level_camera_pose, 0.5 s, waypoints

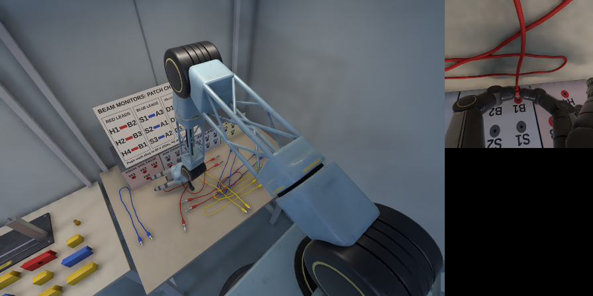R -255 913 625, -47 77 43, -79 -15 -59, 5, tips 0 -18 160, 30 126 155, 0 11 160, -30 124 158. Camera 952, 0 75 67, 100 0 0
R436728406453577543421485441005t500500500i500500500m500500500r500500500

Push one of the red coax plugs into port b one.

R435728409453577543421485441000t500518488i500502498m500475482r500502499
